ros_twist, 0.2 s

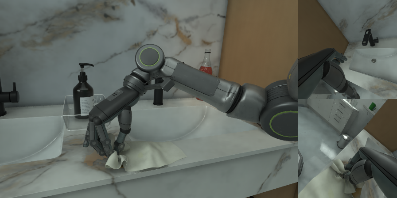R 507 -299 838, -2 2 -100, 58 82 0, 0, tips 17 46 148, 26 60 150, 5 60 148, -15 57 145, -33 105 130. L 706 -61 1215, 0 0 -100, -100 0 0, 114, tips 18 13 147, 25 -124 148, 5 -124 149, -15 -125 145, -33 -123 122. Camera 259 51 1085, 39 -89 -25, -91 -41 4

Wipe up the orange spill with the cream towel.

right_twist: {linear: {x: 0.129, y: 0.074, z: 0.010}, angular: {x: 0.00, y: 0.00, z: 0.00}}
right_gripper: {position: 0.000}
right_thumb: {thumb_x: 0.000, thumb_y: 0.000, thumb_z: 0.000}
right_index: {index_x: 0.000, index_y: 0.000, index_z: 0.000}
right_middle: {middle_x: 0.000, middle_y: 0.000, middle_z: 0.000}
right_ring: {ring_x: 0.000, ring_y: 0.000, ring_z: 0.000}
right_little: {little_x: 0.000, little_y: 0.000, little_z: 0.000}
left_twist: {linear: {x: 0.000, y: 0.005, z: 0.000}, angular: {x: 0.00, y: 0.00, z: 0.00}}
left_gripper: {position: 0.114}
left_thumb: {thumb_x: 0.000, thumb_y: 0.000, thumb_z: 0.000}
left_index: {index_x: 0.000, index_y: 0.000, index_z: 0.000}
left_middle: {middle_x: 0.000, middle_y: 0.000, middle_z: 0.000}
left_ring: {ring_x: 0.000, ring_y: 0.000, ring_z: 0.000}
left_little: {little_x: 0.000, little_y: 0.000, little_z: 0.000}
